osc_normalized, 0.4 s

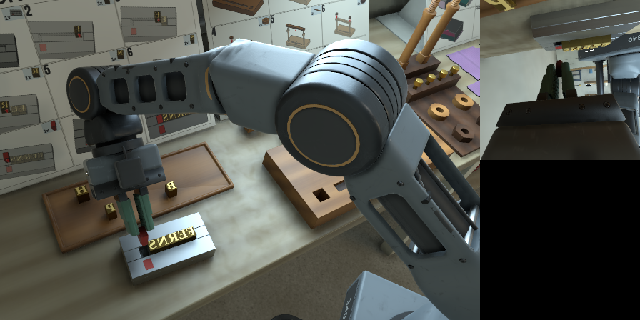R 511 17 862, -57 49 -66, -63 -78 -3, 10. Camera 332 273 1389, 14 -63 -76, -91 -39 15

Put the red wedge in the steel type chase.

[-0.008, 0.007, -0.077, -0.016, 0.040, -0.042, 0.84]
